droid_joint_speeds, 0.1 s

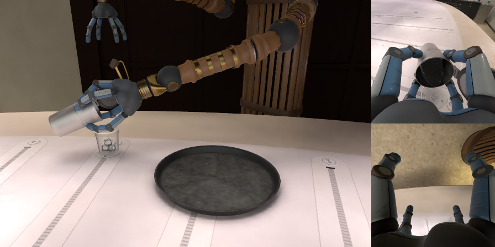R joints -13 100 85 89 80 95 13, 660 -574 1321, 0 0 -100, 0 100 0, 195, tips 0 -110 179, 109 0 179, 0 109 179, -109 0 179. L joints 27 77 -101 55 113 -4 110, 1079 92 1154, 79 -51 -34, -14 -69 71, 76, tips 0 48 178, 49 0 178, 0 -47 178, -47 0 178. Torso joints 506. Camera 1405 945 1442, -61 -71 -36, -76 66 -1

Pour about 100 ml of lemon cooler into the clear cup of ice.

[0.00, 0.00, 0.00, 0.00, 0.00, 0.00, 0.00, 0.00, 0.000, 0.000, 0.000, 0.000, 0.000, 0.000, 0.000, 0.000, 0.000, 0.000, 0.000, 0.000, 0.01, 0.01, -0.01, 0.02, 0.01, 0.00, 0.01, 0.69, 0.000, 0.000, 0.000, 0.000, 0.000, 0.000, 0.000, 0.000, 0.000, 0.000, 0.000, 0.000, 0.001]
